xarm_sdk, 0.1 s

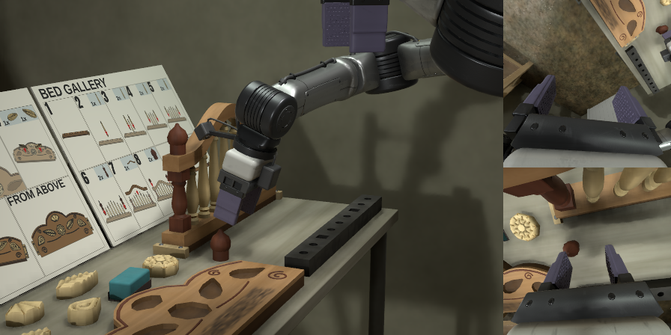R 525 -405 76, 26 -19 -95, -58 -81 0, 56. L 442 -77 364, 0 0 -100, 0 -100 0, 94. Base. Camera 729 793 419, -18 -96 -22, -98 19 -1
right.set_servo_cartesian([524.6, -405.5, 76.2, 179.9, -18.6, -35.6])
right.set_gripper_position(506)
left.set_servo_cartesian([442.4, -76.6, 364.2, -180.0, 0.0, 0.0])
left.set_gripper_position(850)
base.move(0.0, 0.0, 0.0)

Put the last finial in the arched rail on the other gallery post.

right.set_servo_cartesian([527.2, -395.5, 76.2, 179.8, -18.6, -35.6])
left.set_servo_cartesian([442.2, -76.8, 364.2, -180.0, 0.0, 0.0])
